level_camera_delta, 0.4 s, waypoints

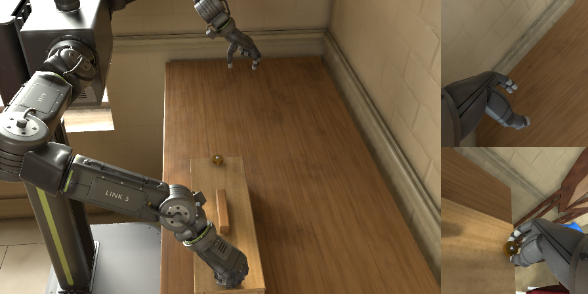R 15 783 569, 0 100 1, 93 0 -38, 7, tips 1 26 103, 22 55 105, 6 37 58, -9 34 53, -18 34 48. L 66 701 1289, 0 100 0, -100 0 5, 60, tips 12 -3 104, 20 -75 106, 6 -76 105, -8 -34 55, -18 -33 50. Base. Camera 893, 0 62 78, 100 0 0

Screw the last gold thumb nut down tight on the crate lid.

R499500498500500500493t514506498i492493497m500500500r500500499l500500500 L499500499500500500501i500500500m500500500r500500500l500500500 B500500499
